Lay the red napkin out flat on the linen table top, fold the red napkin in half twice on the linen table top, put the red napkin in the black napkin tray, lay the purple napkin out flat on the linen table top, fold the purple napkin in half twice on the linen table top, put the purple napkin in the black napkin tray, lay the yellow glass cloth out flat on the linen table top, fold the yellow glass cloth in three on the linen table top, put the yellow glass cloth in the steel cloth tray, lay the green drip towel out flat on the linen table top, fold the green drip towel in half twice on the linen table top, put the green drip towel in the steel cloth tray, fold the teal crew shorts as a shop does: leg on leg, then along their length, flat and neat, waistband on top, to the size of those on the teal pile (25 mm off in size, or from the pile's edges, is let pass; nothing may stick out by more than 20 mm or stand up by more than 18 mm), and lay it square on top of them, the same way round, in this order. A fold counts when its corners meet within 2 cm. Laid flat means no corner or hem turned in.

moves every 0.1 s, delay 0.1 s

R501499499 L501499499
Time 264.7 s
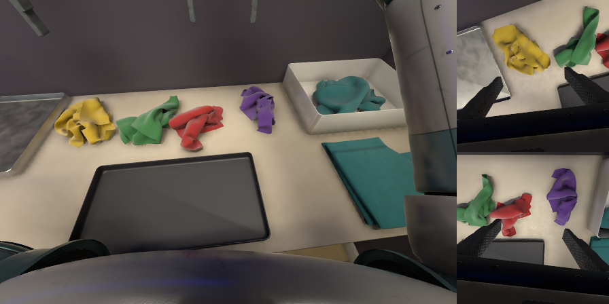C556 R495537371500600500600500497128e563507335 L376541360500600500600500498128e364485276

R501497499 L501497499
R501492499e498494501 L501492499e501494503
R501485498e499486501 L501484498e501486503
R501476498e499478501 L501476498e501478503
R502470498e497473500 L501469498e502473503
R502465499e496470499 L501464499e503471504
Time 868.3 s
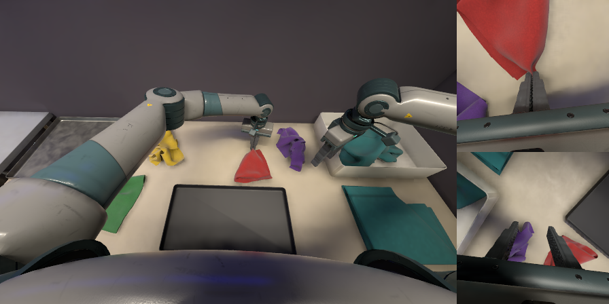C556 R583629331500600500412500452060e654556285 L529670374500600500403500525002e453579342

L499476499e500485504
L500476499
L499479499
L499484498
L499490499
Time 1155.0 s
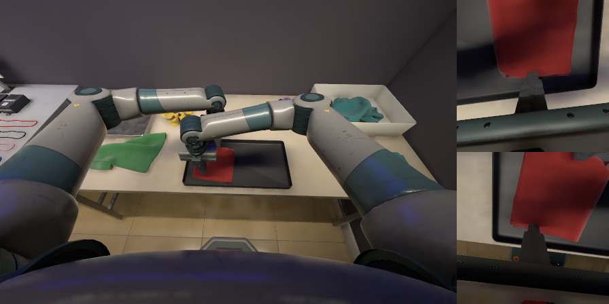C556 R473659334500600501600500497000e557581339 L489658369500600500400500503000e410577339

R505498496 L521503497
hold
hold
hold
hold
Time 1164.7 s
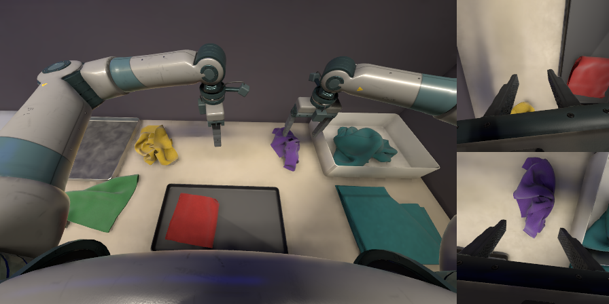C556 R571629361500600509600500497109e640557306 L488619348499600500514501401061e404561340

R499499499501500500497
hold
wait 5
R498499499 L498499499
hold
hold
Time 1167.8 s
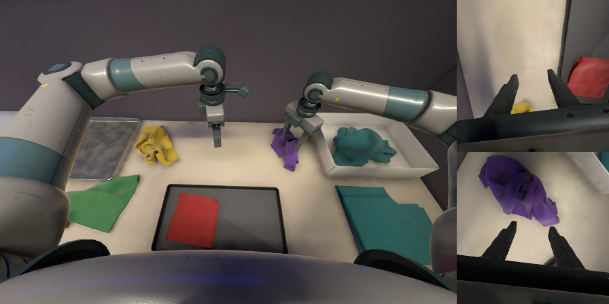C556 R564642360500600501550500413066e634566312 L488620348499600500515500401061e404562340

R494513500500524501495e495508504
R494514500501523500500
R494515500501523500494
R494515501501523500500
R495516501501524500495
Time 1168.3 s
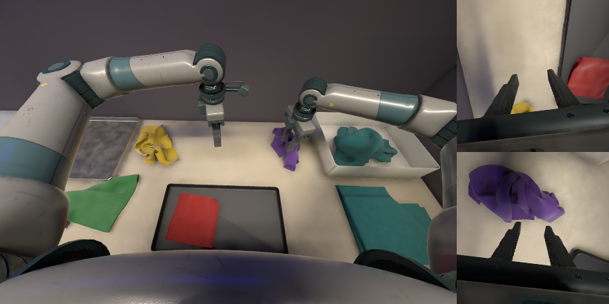C556 R562647360500600501518501402049e632569312 L488619348499600500515500401061e404561340

R495516501501524500500
R495516501501523500500
R495514501501519500500
R496511501501515500500
R497507500501509500500
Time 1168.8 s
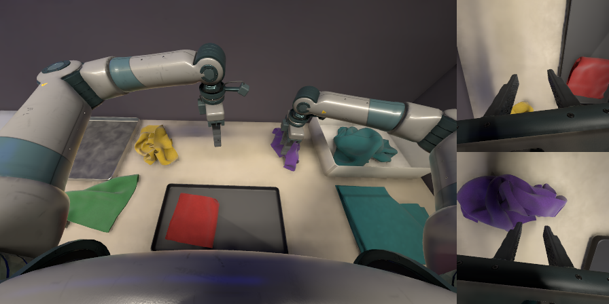C556 R560654361500600502485502401044e630574313 L488619348499600500515500401061e404561340

R498503499500505500503
hold
R500499499500500500494
hold
hold
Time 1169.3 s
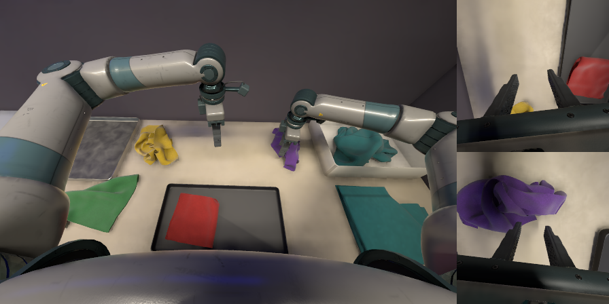C556 R560656361500600502477502403042e630575313 L488619348499600500515500401061e404561340

hold
hold
R499505499
R499512499
R500523499
R501530499
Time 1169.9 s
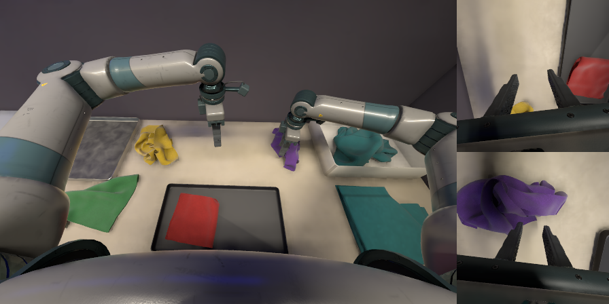C556 R560657361500600502477502403041e630576313 L488619348499600500515500401061e404561340

R501531499
R500527499
R499519499
R499512499
hold
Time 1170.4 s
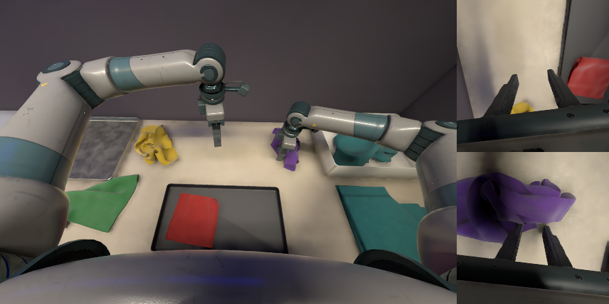C556 R560669361500600502477502403041e628582312 L488619348499600500515500401061e404561340

hold
hold
R500501500500500500496
R500500500500500500491
R500500501
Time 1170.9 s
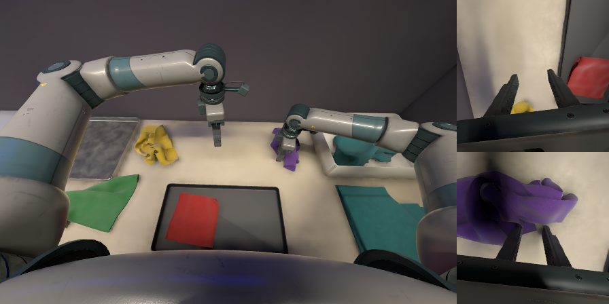C556 R560670362500600502477502403038e628583313 L488619348499600500515500401061e404561340

R500501501500500500495
R500500502
R501500502500500500494
R501500503
R501501503500500500496
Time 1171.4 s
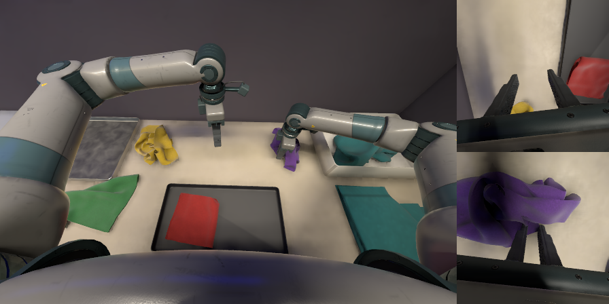C556 R561670363500600503477503403021e628582313 L488619348499600500515500401061e404561340

R501500503
R501500502500501500495
R501500502
R501501502500500500497
R500500503
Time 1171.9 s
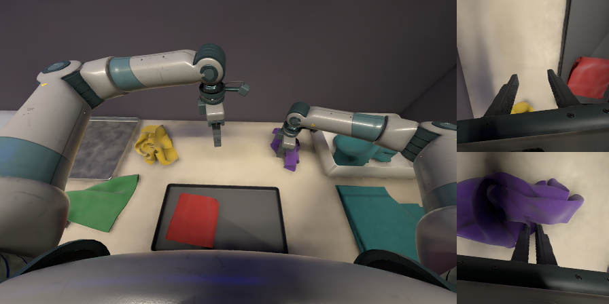C556 R561670364500600503477503403012e627582313 L488619348499600500515500401061e404561340

R500500503500500500495
R501501503
R501501503
hold
R500501501
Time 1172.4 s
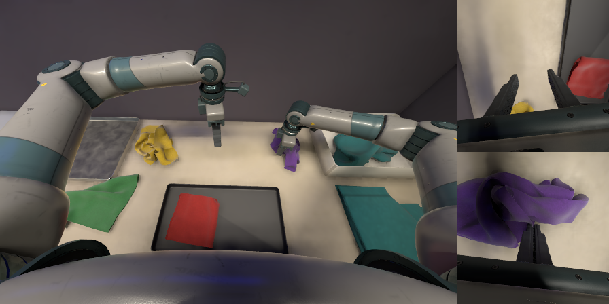C556 R561670365500600503477502403002e627582313 L488619348499600500515500401061e404561340

hold
hold
hold
R499492499499499500500e499493504
R498482499
R498473499498498500500
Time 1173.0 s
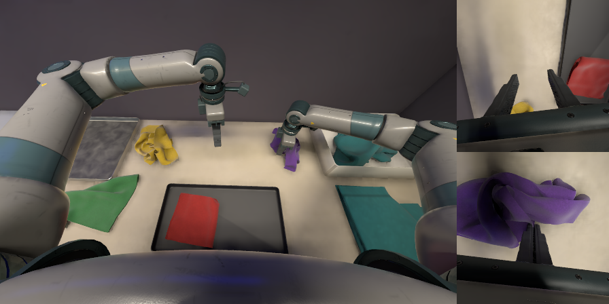C556 R561670366500600502477502403002e627582314 L488619348499600500515500401061e404561340

R497469499498498500500
R498477498
hold
hold
hold
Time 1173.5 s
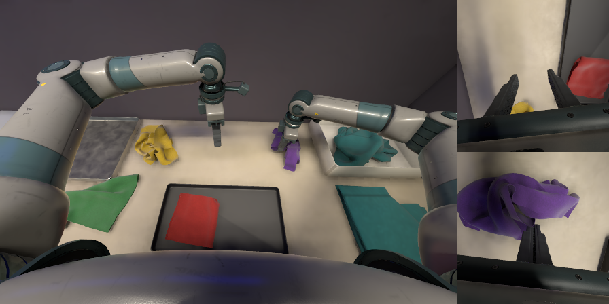C556 R561660366500600500479500402002e627576315 L488619348499600500515500401061e404561340

hold
hold
R496489498500499500500 L493499499e493497498
R493477498500498500500 L485498499
R489461497500497500500 L474496500
R485448496500496500500 L466495500
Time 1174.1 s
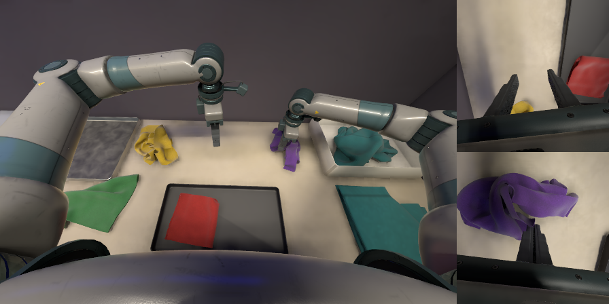C556 R560658365500600500480500402002e627575315 L486619348499600500515500401061e402560339

R482441495500496500500 L462494501
R480438495500495500500 L461494501
R479439495500495500500 L462494500
R477439495499495500500 L463495500
R476440495499496500500 L464495501
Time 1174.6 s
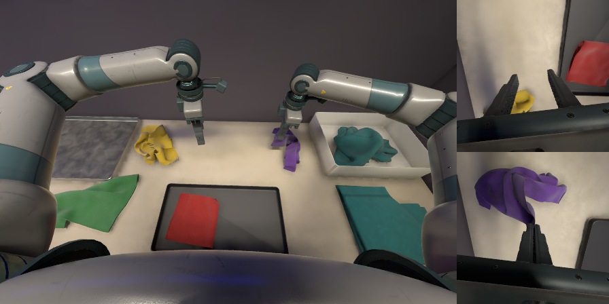C556 R553635364500600501486501401002e626565319 L472617349500600501515501401061e389559334

R474440495499496500500e481467517 L465495503
R474440495500496500500 L467495505
R472440496500496500500 L468495507
R472441496500496500500 L470495509500500500500
R472443496500496500500 L471495510
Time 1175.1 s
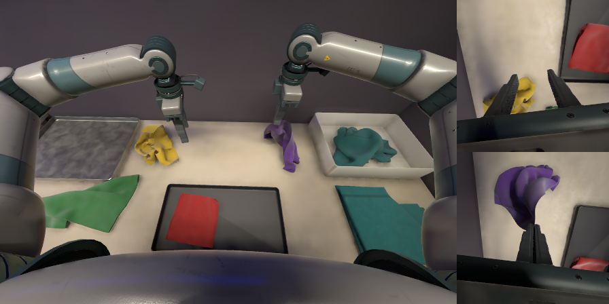C556 R543611363500600501492501400002e619553325 L458616351500600500515500401061e377559326

R475451496 L476496509
R481462497500497500500 L482497507
R488476498 L489498504
hold
hold
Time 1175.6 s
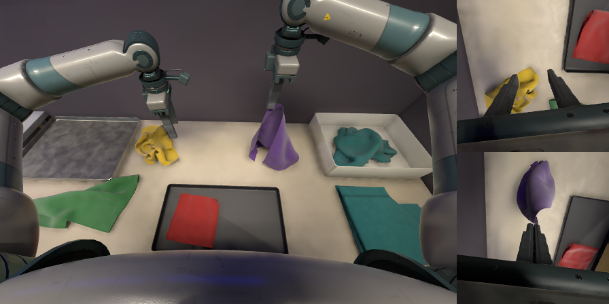C556 R534593362500600501497501400002e611542330 L449615354500600500515500401061e371558321

hold
hold
hold
hold
R502499498 L502499498
